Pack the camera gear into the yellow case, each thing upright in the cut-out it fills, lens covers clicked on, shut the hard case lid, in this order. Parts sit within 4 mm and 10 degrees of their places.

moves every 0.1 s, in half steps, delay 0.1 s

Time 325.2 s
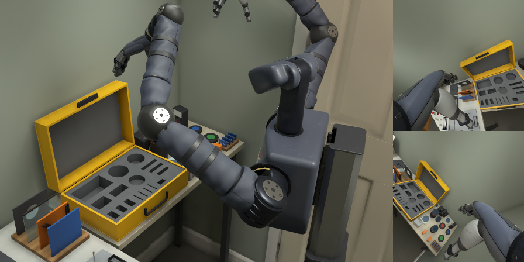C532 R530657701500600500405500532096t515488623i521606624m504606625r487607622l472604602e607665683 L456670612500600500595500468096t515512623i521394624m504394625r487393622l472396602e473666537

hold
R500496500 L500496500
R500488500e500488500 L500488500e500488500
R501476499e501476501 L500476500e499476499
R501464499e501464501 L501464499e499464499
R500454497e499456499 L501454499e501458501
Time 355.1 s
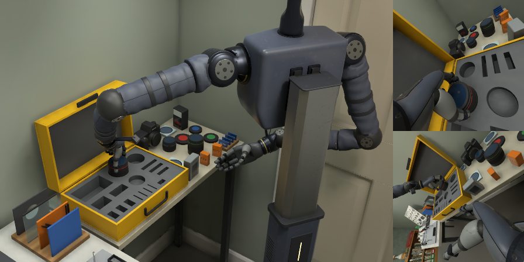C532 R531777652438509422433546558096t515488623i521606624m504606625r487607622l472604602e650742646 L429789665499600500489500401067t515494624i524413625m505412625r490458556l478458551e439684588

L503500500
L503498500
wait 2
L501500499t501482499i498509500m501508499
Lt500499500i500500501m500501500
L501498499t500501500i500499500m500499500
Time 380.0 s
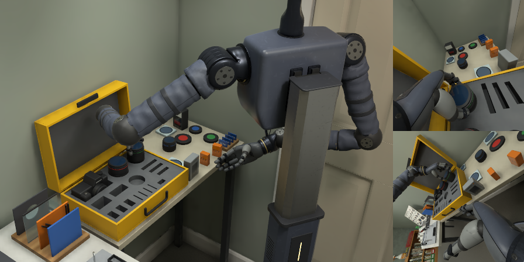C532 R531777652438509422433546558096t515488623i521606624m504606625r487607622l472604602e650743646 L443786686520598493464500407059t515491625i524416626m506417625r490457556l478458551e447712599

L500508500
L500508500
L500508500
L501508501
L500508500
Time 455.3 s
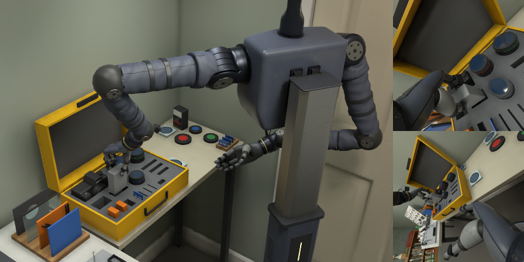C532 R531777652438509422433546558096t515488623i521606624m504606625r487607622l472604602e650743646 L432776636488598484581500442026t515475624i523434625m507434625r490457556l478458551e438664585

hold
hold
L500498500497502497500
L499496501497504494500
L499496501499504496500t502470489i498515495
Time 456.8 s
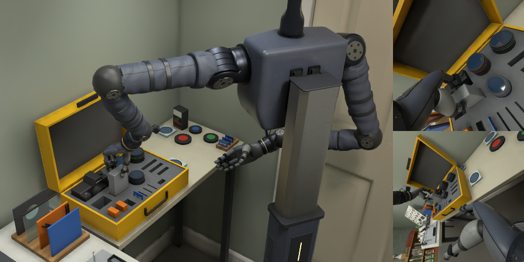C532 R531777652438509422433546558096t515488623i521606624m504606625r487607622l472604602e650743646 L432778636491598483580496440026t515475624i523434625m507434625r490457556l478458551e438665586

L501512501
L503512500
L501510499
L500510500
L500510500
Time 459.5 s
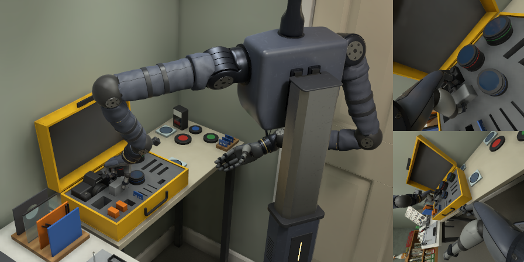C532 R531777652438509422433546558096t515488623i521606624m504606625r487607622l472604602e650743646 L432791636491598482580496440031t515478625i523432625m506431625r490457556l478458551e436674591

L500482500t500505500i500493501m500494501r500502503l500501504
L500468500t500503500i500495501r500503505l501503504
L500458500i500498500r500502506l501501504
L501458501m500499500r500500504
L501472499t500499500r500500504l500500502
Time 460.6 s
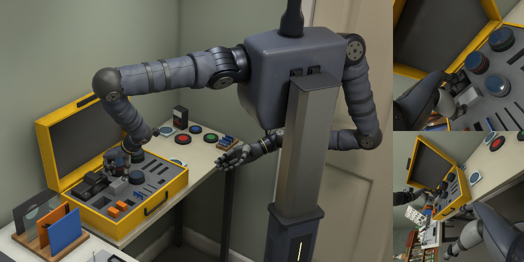C532 R531777652438509422433546558096t515488623i521606624m504606625r487607622l472604602e650743646 L432781637491598483580496440042t515482625i523425625m506425625r490460566l478460559e437667587

L524474524t500488500i500511500m500512500
L544470547500504500500t500488500i500511500m500513500
L563474567500510497500t500497499i500501500m500502499
L573482577500516497500t501488496i499505498m500506497r500500498l500499498
L575488578500518497500t500498500i500502500m500501500r500500499l500499500
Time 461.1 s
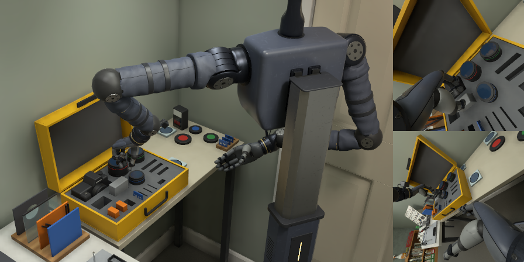C532 R531777652438509422433546558096t515488623i521606624m504606625r487607622l472604602e650743646 L443775648491598483576496435019t515470624i523435625m506437625r490460566l479461559e436671591

L575492578500520497500t501491498i500506499m499506499r500500499l500500499
L575494578500524497500t502484494i499509498m499509497r500500497l500500498
L575498578499526496500t500502500i500499500m500499500r500500501l500500501e495554561
L576500577499526496500t500497500i500501500m500502500r500499500l501500500
L576500577500528497500t498510504i501497502m501495503r500500502l500500502
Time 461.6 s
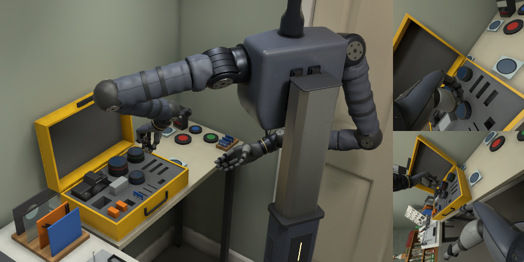C532 R531777652438509422433546558096t515488623i521606624m504606625r487607622l472604602e650743646 L463773669491598484561493421001t516459621i523442624m506443623r490460565l479461558e435686606

L576502577500530494500t500500501i500501500m500501500r499500500l501500500
L576504577500530494500t499506502i501499501m500497501r500500501l500500501
L577506575500530494500t500504501
L577506575501532496500e519538579
L577508575500534494500
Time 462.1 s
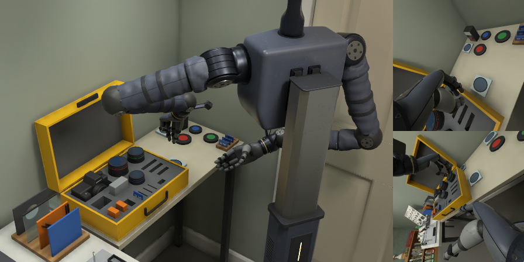C532 R531777652438509422433546558096t515488623i521606624m504606625r487607622l472604602e650743646 L484775689491599486536490407010t515465624i524440625m506440625r490460566l479461559e439700625

L575508575499534496500
L575510575500534494500
L576512574500536494500
L577514573500536494500e535516575
L575516573500536494500e538510575
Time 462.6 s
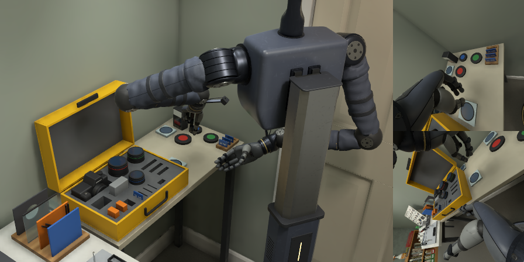C532 R531777652438509422433546558096t515488623i521606624m504606625r487607622l472604602e650743646 L502777708491599488508489401011t515466624i524440625m506440625r490459566l479461559e445706641

L573518571500536494500e539508571
L570520568500536494500e543506567
L569522567501536493500e546504564
L565526565501536493500
L565530563500536494500
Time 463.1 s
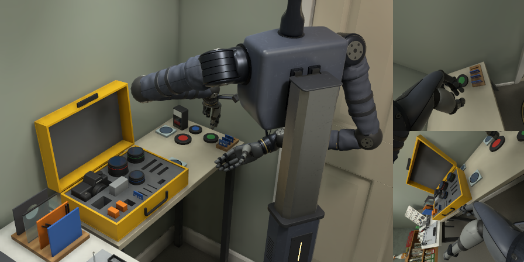C532 R531777652438509422433546558096t515488623i521606624m504606625r487607622l472604602e650743646 L524783729493599491470489405011t515466624i524440625m506440625r490459566l479461559e460708664

L563540561500536494500
L559548557500536494500
L545552545501528496500
L528550531501518496500
L514542514500510497500
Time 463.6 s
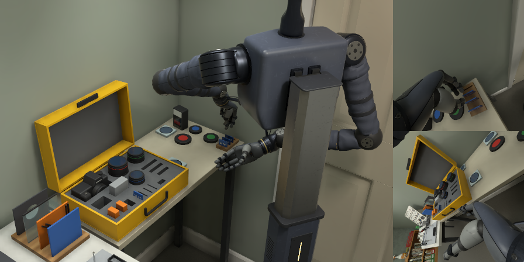C532 R532777652438509422433546558096t515488623i521606624m504606625r487607622l472604602e650743646 L539795743494599492443490419011t515466624i524440625m506440625r490459566l479461559e477710677

L504530504
L500516500
hold
hold
hold
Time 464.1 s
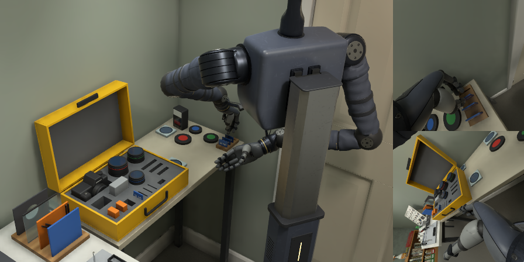C532 R531777652438509422433546558096t515488623i521606624m504606625r487607622l472604602e650743646 L540800745495600492440491420011t515466624i524440625m506440625r490459566l479461559e480712678

L499510499
L497518497501498501500e507504501
L499528499
L500530500
L501526499
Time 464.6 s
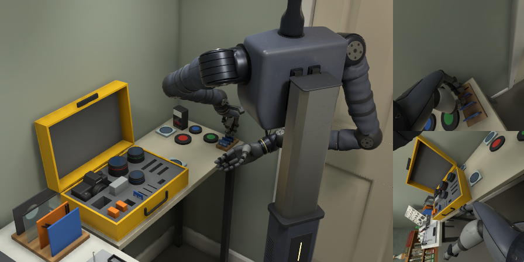C532 R531777652438509422433546558096t515488623i521606624m504606625r487607622l472604602e650743646 L539805745494600493441491420011t515466624i524440625m506440625r490459566l479461559e482713678

L500512500
L499504501
hold
hold
hold
L501498499t500496500i500505500m500504500
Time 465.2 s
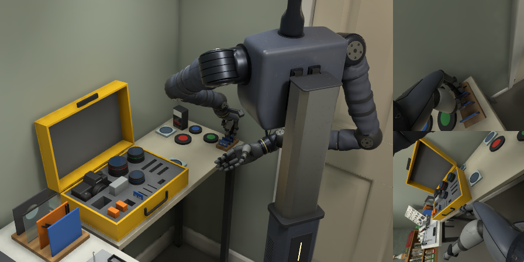C532 R531777652438509422433546558096t515488623i521606624m504606625r487607622l472604602e650743646 L539807745494600493441491420011t515466624i524440625m506440625r490459566l479461559e484715678

hold
L500498500t500496500i500506500m500505500
Lt500496500i499506500m500505500
Lt500496500m500505500
L500496500t500499500i499502499m500500499
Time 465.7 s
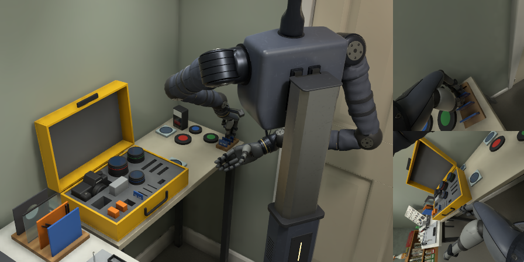C532 R531777652438509422433546558096t515488623i521606624m504606625r487607622l472604602e650743646 L540807745494600493441491420001t515462625i524447626m506446626r490459566l479461559e484715677

L500486500t501493497i499504498m500501498r500500499l500500499
L497472500t501487495i499506497m500504497r500500497l500500497
L499458499t501485494i498507497m500506497l501500497
L494446491t501487495r500500497
L482434473i498507497r500500497l501499498
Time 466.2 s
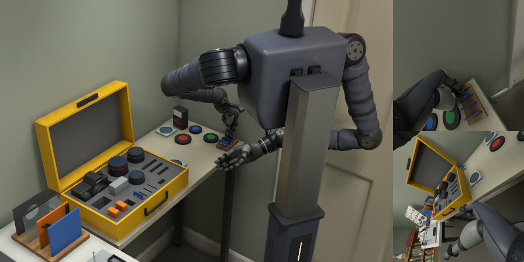C532 R531777652438509422433546558096t515488623i521606624m504606625r487607622l472604602e650743646 L539800744494600493441491420000t515460624i524448625m507446624r490460563l479461557e480712677

L463430452l500500498e421462471
L448440433t502488496r500500497l500500498e414464456
L442454422r500500497l500500498e417470444
L440466416497500500500
L438474415r500499497l500499498
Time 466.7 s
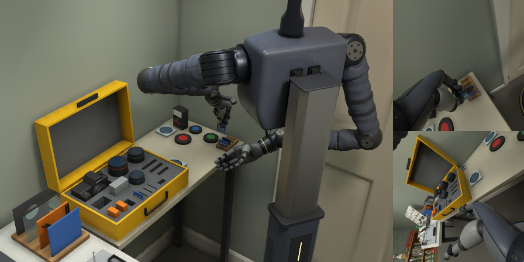C532 R531777652438509422433546558096t515488623i521606624m504606625r487607622l472604602e650743646 L526784727494600493441491419000t515461624i524448625m507446624r491460559l479460553e456703664

L438480415
L438486415
L437488413r499499499l500499499
L435488415e452464415
L435490415e459460416
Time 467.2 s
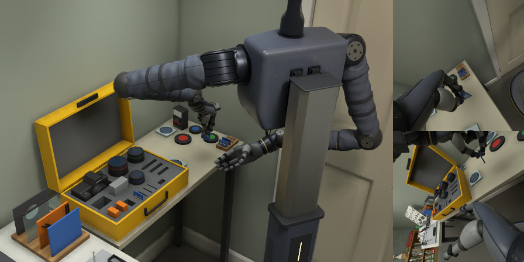C532 R531777652438509422433546558096t515488623i521606624m504606625r487607622l472604602e650743646 L509779704494600493441491419000t515461624i524448625m507446624r490458556l478459551e441696642

L437492416r500499499
L438494415
L437496413
L437498413
L437500413
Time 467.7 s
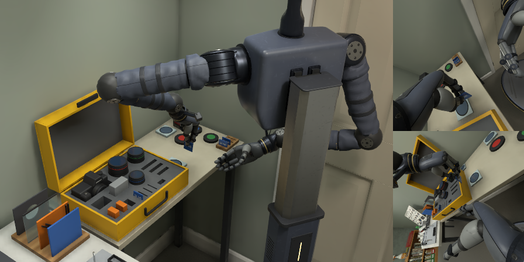C532 R531777652438509422433546558096t515488623i521606624m504606625r487607622l472604602e650743646 L492777681494600493441491420000t515461624i524448625m507446624r490457556l478458551e434685616

L437500416
L437502416
L435504415499500501500
L435506415
L438508418
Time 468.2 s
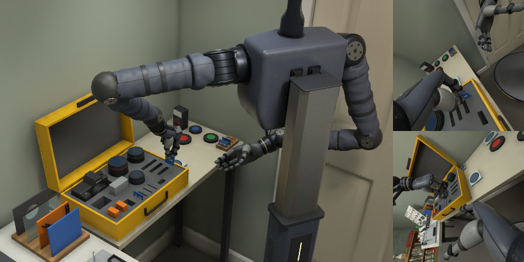C532 R531777652438509422433546558096t515488623i521606624m504606625r487607622l472604602e650743646 L476778660494600492441490420000t515461624i524448625m507446624r490457556l478458551e435674597

L442510422
L442512425
L444514426
Re499500501 L449518435e519492462
L458522446e513502473
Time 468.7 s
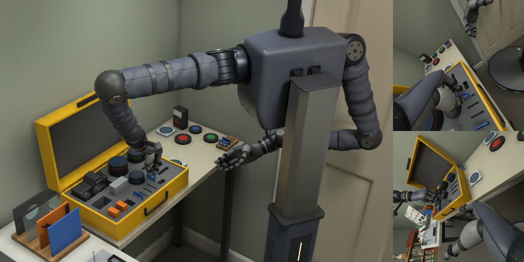C532 R531777652438509422433546558096t515488623i521606624m504606625r487607622l472604602e650743646 L459782638494599492442490419000t515461624i524448625m507446624r490457556l478458551e441666580

L469524460t503487495i499506498e501506490
L483522474e497506503
L492516491499500501500e496506507
L497510497e497504506
Le497502503
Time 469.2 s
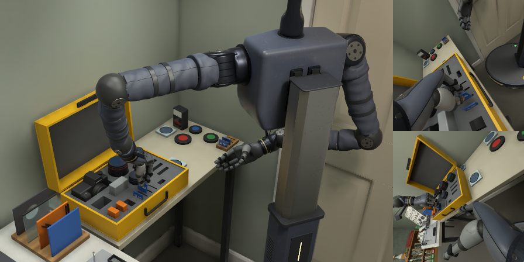C532 R531777652438509422433546558096t515488623i521606624m504606625r487607622l472604602e650743646 L454786632493599492442489420000t516460624i525447626m507446624r490457556l478458551e441667579

L501502499
hold
hold
hold
L500500497506500500500
L501502496517498497500
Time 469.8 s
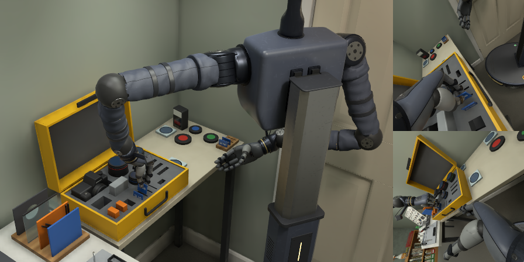C532 R531777652438509422433546558096t515488623i521606624m504606625r487607622l472604602e650743646 L454787632493599491442489420000t516460624i525447626m507446624r490457556l478458551e441667580

L501502496521496499500e517512472
L500500497514498500500
hold
hold
hold
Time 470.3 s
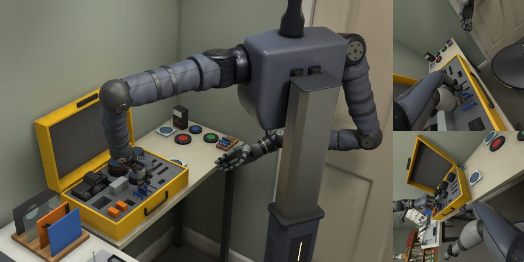C532 R531777652438509422433546558096t515488623i521606624m504606625r487607622l472604602e650743646 L454787631494600503443499418000t516460624i525447626m507446624r490457556l478458551e444669575

hold
hold
L501480499
L501456501
L500432500
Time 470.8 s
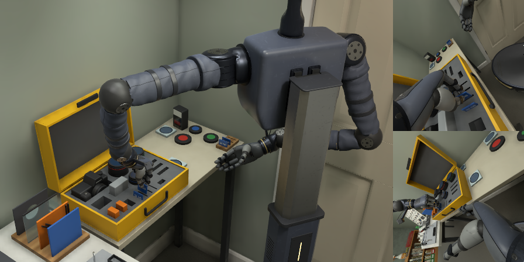C532 R531777652438509422433546558096t515488623i521606624m504606625r487607622l472604602e650743646 L455784631494600503443499418000t516460624i525447626m507446624r490457556l478458551e445666573

L500416500
L500422500e523440477
L501438501e520452483
L500456503e516466487
L499472501e511480492
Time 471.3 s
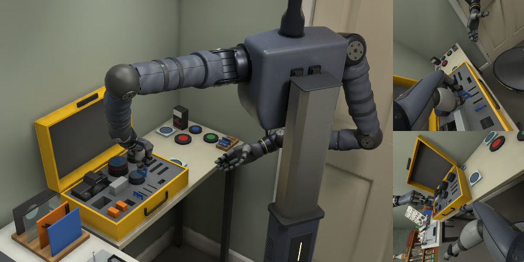C532 R532777652438509422433546558096t515488623i521606624m504606625r487607622l472604602e650743646 L455766632494600503443499418000t516460624i525447626m507446624r490457556l478458551e451653567

L500486500e504490499
hold
hold
hold
hold
L503500503500502500500
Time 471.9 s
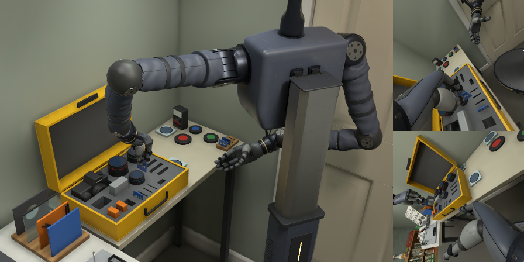C532 R531777652438509422433546558096t515488623i521606624m504606625r487607622l472604602e650743646 L455763632494600503443499418000t516460624i525447626m507446624r490457556l478458551e451651567

L510498507499508499500
L520498511497516497500
L527496516496522499500
L535496519496528499500
L545498520493532499500
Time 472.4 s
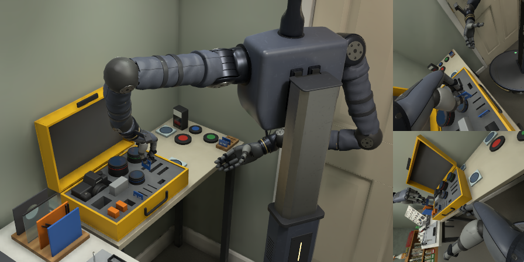C532 R531777652438509422433546558096t515488623i521606624m504606625r487607622l472604602e650743646 L460762635496600501430498428000t516460624i525447626m507446624r490457556l478458551e448651572

L552498519493538499500
L558498516490542499500
L562500512489546500500
L566502507489550500500e471530545
L569504505487554501500e471546551
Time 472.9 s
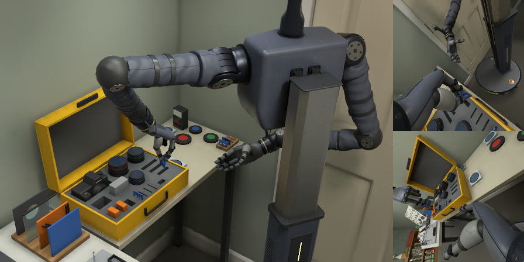C532 R531777652438509422433546558096t515488623i521606624m504606625r487607622l472604602e650743646 L474762638495600494410493458000t516460624i525447626m507446624r490457556l478458551e442655580

L566508502484554504500e474564548
L555508502486550506500e480574542
L544510502487544507500e486576540
L534512503487536507500e494580534
L525512506487526507500e506592517
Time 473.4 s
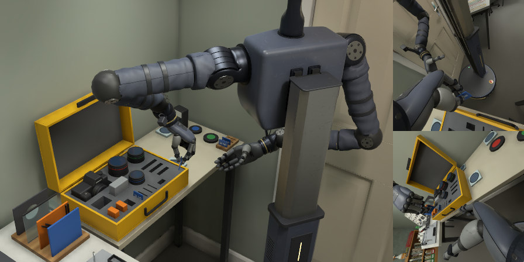C532 R531777652438509422433546558096t515488623i521606624m504606625r487607622l472604602e650743646 L489765638485598485401486506000t516460624i525447626m507446624r490457556l478458551e436675594

L517512506487518507500e514592506
L508510509491512508500e520582500
L501508510493506507500e524572496
L497508506491500506500e527564490
L493508504493498507500e527554487
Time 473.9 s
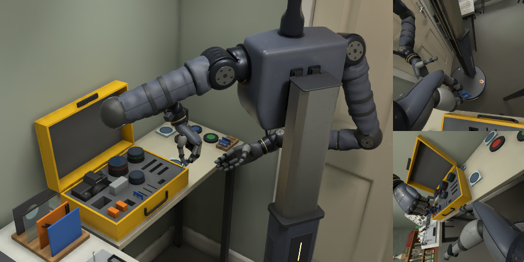C532 R531777652438509422433546558096t515488623i521606624m504606625r487607622l472604602e650743647 L491768640478595478403481517000t516460624i525447626m507446624r490457556l478458551e441696593

L491506503494496506500e524544487
L492504500496494504500e523534486
L493502499497494503500
L494500500497496503500e510514493
Le510514496
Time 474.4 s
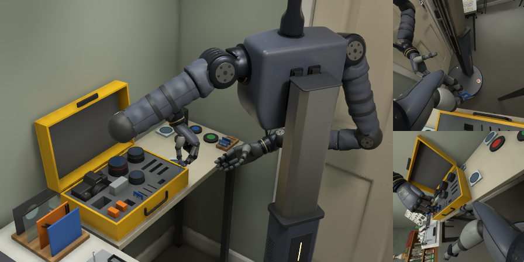C532 R531777652438509422433546558096t515488623i521606624m504606625r487607622l472604602e650743647 L489768640475593473403478513000t516460624i525447626m507446624r490457556l478458551e446704590

L500500500
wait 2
L500500500
hold
L501500504500498500500
L504500510501496499500
L507500521504492499500e514526500
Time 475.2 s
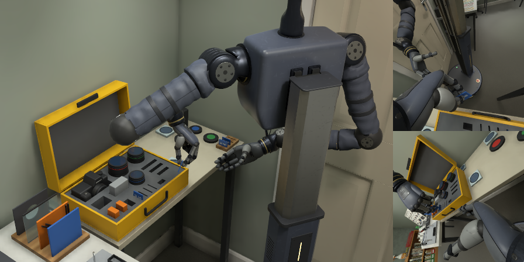C532 R531777652438509422433546558096t515488623i521606624m504606625r487607622l472604602e650743647 L489769640476593473403478512000t516460624i525447626m507446624r490457556l478458551e447705590

L508498534506488497500e527544499
L510496544509480497500e538554499
L504494552511472497500e545556495
L494494551513464496500e551554486
L484494541514460497500e552546476
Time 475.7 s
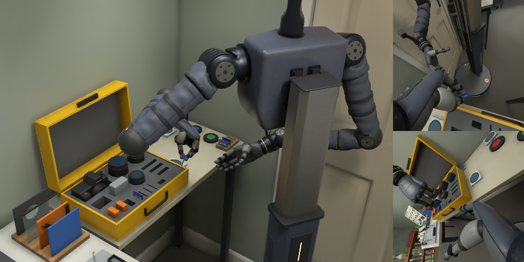C532 R531777652438509422433546558096t515488623i521606624m504606625r487607622l472604602e650743646 L491768652483596476402481493000t516460624i525447626m507446624r490457556l478458551e457719588

L473496527514458497500e555536465
L465496513514458500500e560528458
L458500497513456501500e564522451
L455502486511458503500e568518449
L452504474511460503500e571514449
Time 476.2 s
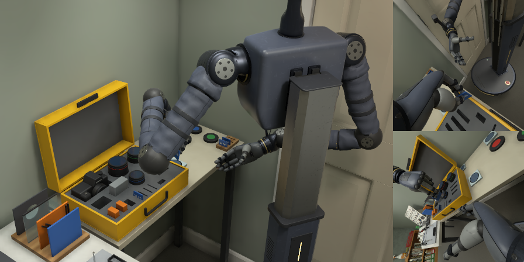C532 R531777652438509422433546558096t515488623i521606624m504606625r487607622l472604602e650743647 L482767656493598484413486453000t516460624i525447626m507446624r490457556l478458551e474726577

L454504464510462504500e572510451
L456506459510464504500e574506455
L463506457507468504500e569502462
L469506457504474504500e558498471
L476504465504480504500e548498478
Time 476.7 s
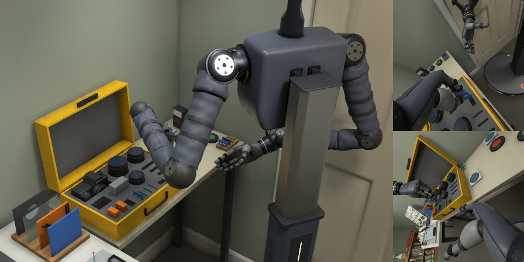C532 R531777652438509422433546558096t515488623i521606624m504606625r487607622l472604602e651743647 L471769646495599490434489426000t516460624i525447626m507446624r490457556l478458551e492728566

L483502474503486503500e535498485
L492502486501492501500t502488496i497508497m499505498e518498493
L497500494e506500497
hold
L500500500
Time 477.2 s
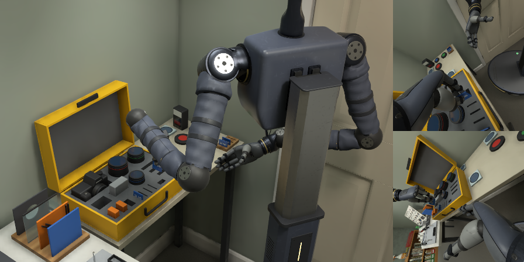C532 R531777652438509422433546558096t515488623i521606624m504606625r487607622l472604602e650743647 L467769641494599492441490420000t516460624i524447626m506446625r490457556l478458551e497727564

hold
hold
L499502499
L490512493501498499500
L479528484506498497500
L465548473510496493500
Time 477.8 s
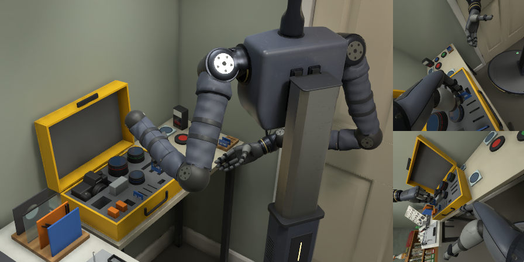C532 R532777652438509422433546558096t515488623i521606624m504606625r487607622l472604602e651743646 L465772640495600493442492419000t516460624i524447626m506446625r490457556l478458551e498727563

L454562464516494490500
L455558466516494490500
L463546472513496493500
L476532481509498494500
L486520489506498497500
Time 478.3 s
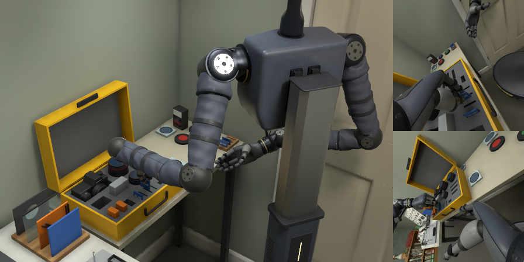C532 R531777652438509422433546558096t515488623i521606624m504606625r487607622l472604602e651743646 L455785632503600505445506417000t516460624i524447626m506446625r490457556l478458551e499728564

L492510494
hold
hold
L500500500
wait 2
L501502499506500503500t501488496
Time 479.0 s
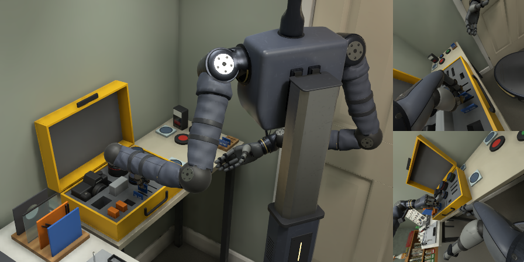C532 R531777652438509422433546558096t515488623i521606624m504606625r487607622l472604602e651743646 L454787631503600506445507417000t516460624i524447626m506446625r490457556l478458551e498729565

L503506494515502513500
L504508493517502514500
L504508496
L501506499501502501500
L501506501
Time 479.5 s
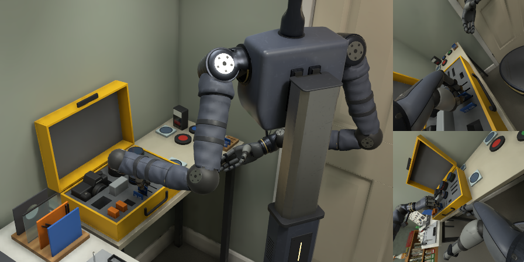C532 R532777652438509422433546558096t515488623i521606624m504606625r487607622l472604602e650743647 L455788631496599515444511418000t515460624i524447626m506446625r490457556l478458551e504729564

L500508500
L503506497
L504506499499500499500
L501506501496500496500
L497508503496500493500
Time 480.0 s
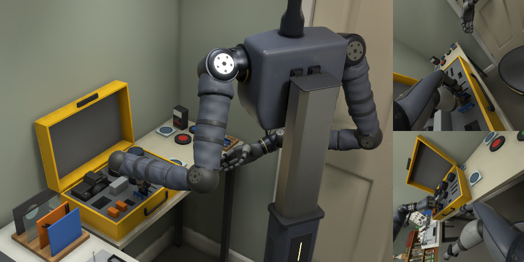C532 R532777652438509422433546558096t515488623i521606624m504606625r487607622l472604602e651743646 L455790631498599514443510418000t515460624i524447626m506446625r490457556l478458551e503730565

L496510501496500493500
L496510501496500493500
L497510503494500494500
L497510503494500494500
L497508503496500496500
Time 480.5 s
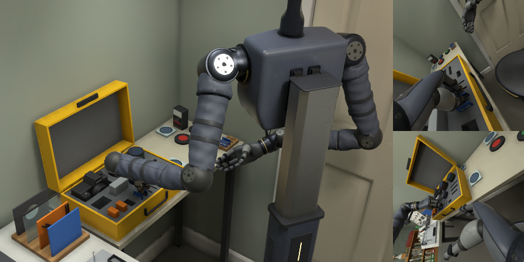C532 R531777652438509422433546558096t515488623i521606624m504606625r487607622l472604602e651743646 L455793631504599510444510418000t515460624i524447626m506446625r490457556l478458551e500730566

L499506501
L500504500
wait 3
L500502500t501493498i499504499m500503499
Lt500499500i500501500m500501500
L500500500t500501500i500499500m500499500
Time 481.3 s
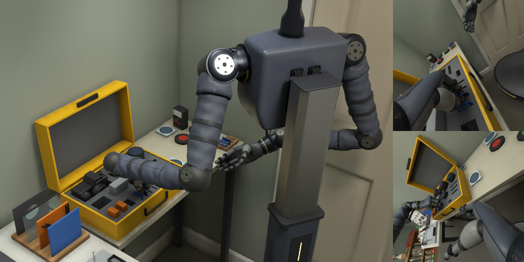C532 R532777652438509422433546558096t515488623i521606624m504606625r487607622l472604602e650743647 L454794631505599509444510418000t515461624i524447626m506446625r490457556l478458551e498730567

Lt500502500i500497500m500497500
L500500500t500503500i500496500m500496500
L500496500t500506500i500492500m500495500r500501501l500501501
L501490499t500504500i500494499r500503503l500500503
L501486499t500503500r500502506l500501503
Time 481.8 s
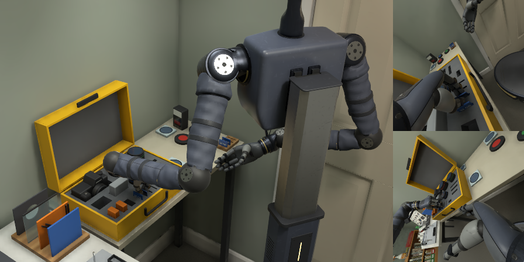C532 R531777652438509422433546558096t515488623i521606624m504606625r487607622l472604602e651743646 L454793631505599509444510418012t515467624i524440626m506440625r490459557l478459552e498730567

L500482500m500499500r500501504l501502506
L500480500m500499500r500500503
L500486500r500500502l500500503
Lr500500502l500500502
Lr500500502
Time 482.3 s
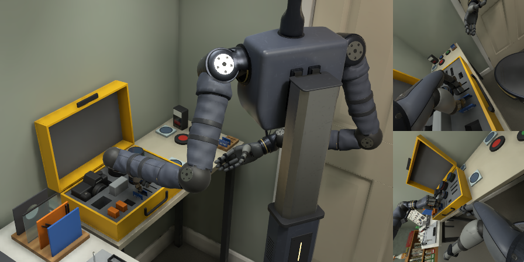C532 R531777652438509422433546558096t515488623i521606624m504606625r487607622l472604602e651743646 L454789631505599509444510418014t515467624i524438625m506439625r490460563l478460558e498729566

Lr500500502
L503500503t500499500i500502500m500501500r500500503
L511496514t500496499i500501500m500502499r500500501
L524492533t500499500i500501500m500501500r500500501e511512511
L542490557t500496499i500501500m500501500
L556492577t500502500i500499500m500499500
